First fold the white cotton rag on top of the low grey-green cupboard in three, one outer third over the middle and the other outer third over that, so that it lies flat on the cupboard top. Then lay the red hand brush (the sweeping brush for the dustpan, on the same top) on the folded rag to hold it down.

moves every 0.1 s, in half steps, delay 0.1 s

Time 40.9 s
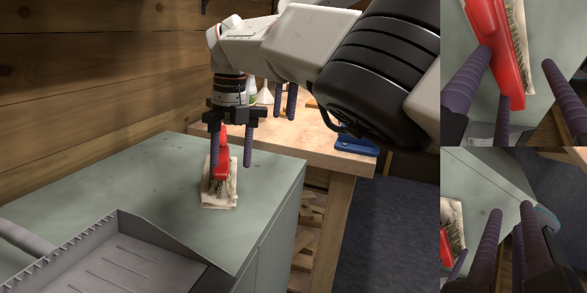C521 R545556458500600500554500584030e613453398 L506571413500600500600500498075e539506319

L509438492
L521444485
L538464478
L547478473
L552474470e487462466
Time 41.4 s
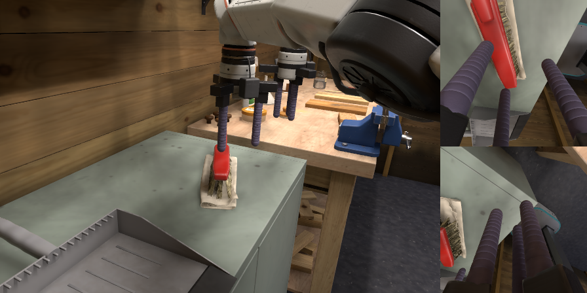C521 R545556458500600500554500584030e613453398 L511558411500600501600500498075e539497315

L558462468e491462468
L559454470e498462473
L546460476
L529474483
L513488490
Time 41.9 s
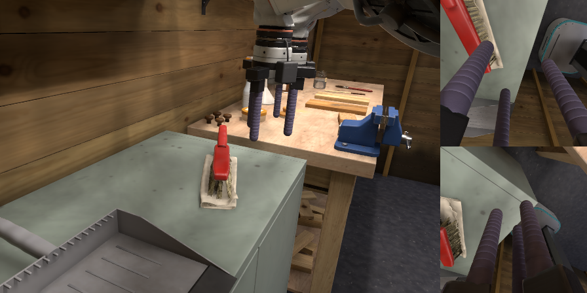C521 R545556458500600500554500584030e613453398 L525549404500600501600501498075e537484305

L504496495
hold
hold
hold
hold
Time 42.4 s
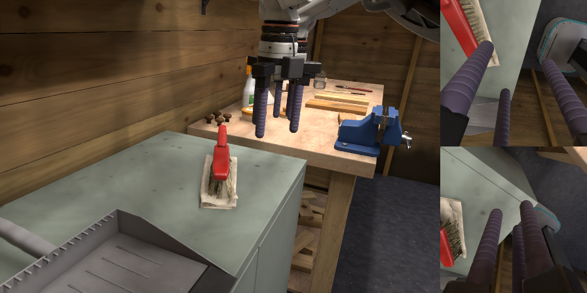C521 R545556458500600500554500584030e613453398 L526548403500600500600500498075e537483304

hold
hold
hold
hold
hold
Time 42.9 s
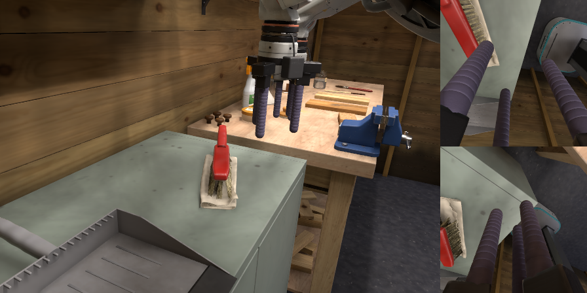C521 R545556458500600500554500584030e613453398 L526548403500600500600500498075e537483304

hold
hold
hold
hold
hold
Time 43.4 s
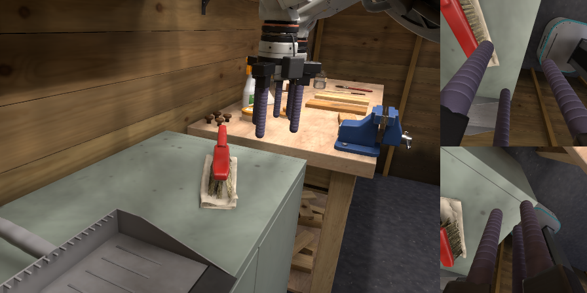C521 R545556458500600500554500584030e613453398 L526548403500600500600500498075e537483304

done
